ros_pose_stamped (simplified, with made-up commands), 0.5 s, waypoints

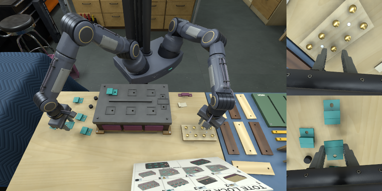R 197 -669 68, 0 0 -100, 74 -67 0, 39. L 608 -84 62, 0 0 -100, -99 -16 0, 33. Base. Camera 692 -527 770, -49 33 -81, 57 82 -1
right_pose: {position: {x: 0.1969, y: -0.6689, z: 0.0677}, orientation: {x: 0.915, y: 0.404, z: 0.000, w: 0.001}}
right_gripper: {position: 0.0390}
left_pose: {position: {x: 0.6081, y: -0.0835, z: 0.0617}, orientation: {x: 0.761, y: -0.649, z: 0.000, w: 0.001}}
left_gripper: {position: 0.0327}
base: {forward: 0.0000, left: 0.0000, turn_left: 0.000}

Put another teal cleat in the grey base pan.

right_pose: {position: {x: 0.2193, y: -0.5809, z: 0.1594}, orientation: {x: 0.993, y: 0.116, z: -0.001, w: 0.000}}
right_gripper: {position: 0.0294}
left_pose: {position: {x: 0.6080, y: -0.0835, z: 0.0618}, orientation: {x: 0.761, y: -0.649, z: 0.000, w: 0.001}}
base: {forward: 0.0000, left: -0.0001, turn_left: 0.000}
